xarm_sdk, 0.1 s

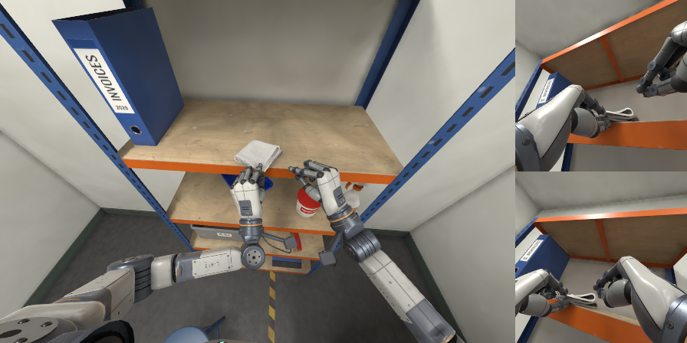R 427 -63 1339, 69 70 -18, 26 -1 97, 0, tips 10 45 122, 21 49 125, 6 44 69, -10 41 62, -22 39 56. L 453 30 1304, 99 -15 -3, -8 -39 -92, 0, tips 17 -34 125, 19 -55 127, 7 -43 72, -10 -40 64, -21 -39 58. Camera 119 7 1666, 67 6 -74, 8 -100 0
right.set_servo_cartesian([426.9, -62.8, 1339.2, 100.4, -10.7, 133.5])
right.set_gripper_position(0)
right.move_thumb(10.3, 44.8, 121.9)
right.move_index(21.3, 49.1, 125.3)
right.move_middle(6.3, 43.7, 69.4)
right.move_ring(-9.6, 41.0, 61.9)
right.move_little(-21.5, 39.4, 56.1)
left.set_servo_cartesian([452.6, 29.6, 1304.4, -91.7, -23.3, -97.9])
left.set_gripper_position(0)
left.move_thumb(16.7, -34.0, 125.4)
left.move_index(19.1, -54.8, 126.8)
left.move_middle(6.7, -43.2, 72.0)
left.move_ring(-9.7, -40.2, 64.3)
left.move_little(-21.1, -38.9, 58.0)

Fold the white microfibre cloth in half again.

right.set_servo_cartesian([426.9, -62.9, 1339.2, 100.4, -10.7, 133.5])
right.move_thumb(12.4, 45.3, 122.0)
right.move_index(20.4, 49.6, 125.0)
right.move_middle(6.2, 43.6, 69.0)
right.move_ring(-9.6, 41.0, 61.4)
right.move_little(-21.0, 39.9, 55.7)
left.set_servo_cartesian([451.6, 29.4, 1305.2, -92.1, -17.2, -98.3])
left.set_gripper_position(2)
left.move_thumb(16.3, -51.9, 119.9)
left.move_index(19.1, -34.4, 118.6)
left.move_middle(6.7, -43.2, 69.0)
left.move_ring(-9.7, -40.2, 61.3)
left.move_little(-20.1, -38.9, 55.1)
